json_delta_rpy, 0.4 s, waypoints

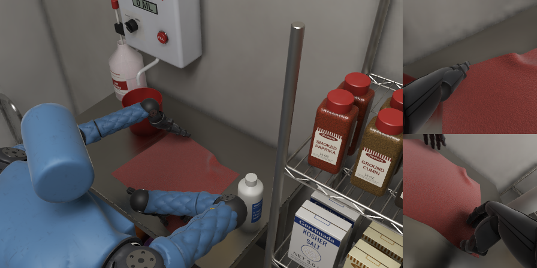R 378 10 917, 0 0 -100, 97 -26 0, 40, tips 17 19 124, 26 75 124, 6 75 124, -15 76 121. L 621 236 934, -30 -24 -93, -93 -13 33, 28, tips 58 -103 74, 33 -143 96, 6 -153 101, -22 -144 97. Camera -200 -662 2116, 55 49 -68, 64 -77 -4

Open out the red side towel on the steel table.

{"right": {"position": {"x": -1.0, "y": -0.8, "z": -4.1}, "rotation": {"roll": -0.2, "pitch": -0.1, "yaw": 0.1}, "grip": 0.44, "thumb": {"thumb_x": 1.0, "thumb_y": -1.8, "thumb_z": 0.0}, "middle": {"middle_x": 0.0, "middle_y": 1.7, "middle_z": 0.2}, "ring": {"ring_x": -0.2, "ring_y": 0.1, "ring_z": 0.0}}, "left": {"position": {"x": -13.9, "y": 5.0, "z": -5.2}, "rotation": {"roll": -1.3, "pitch": -0.1, "yaw": 0.0}, "thumb": {"thumb_x": -0.1, "thumb_y": -0.1, "thumb_z": 0.0}, "index": {"index_x": -0.1, "index_y": 0.6, "index_z": 0.6}, "ring": {"ring_x": -0.1, "ring_y": 0.0, "ring_z": 0.0}}}
